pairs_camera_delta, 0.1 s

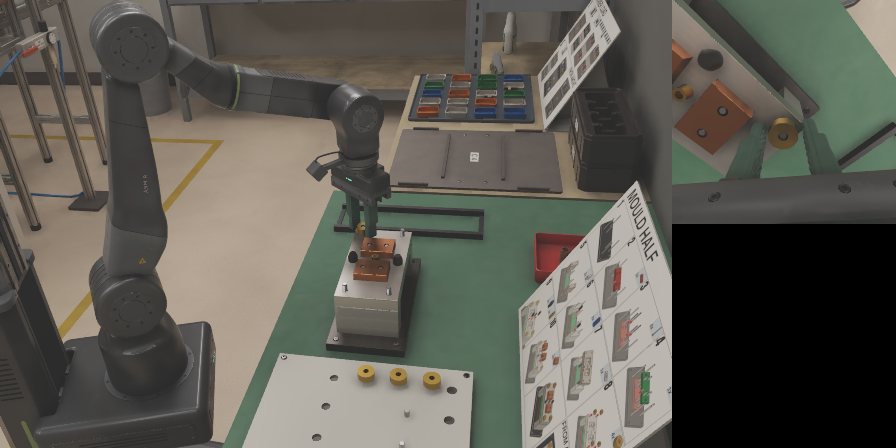R 49 4 1216, 7 85 52, -62 -37 69, 34. Camera 742, -7 -85 -53

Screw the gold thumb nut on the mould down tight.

position x=+0 y=+1 z=+0 rotation rx=-1.3 ry=-15.5 rz=-9.6
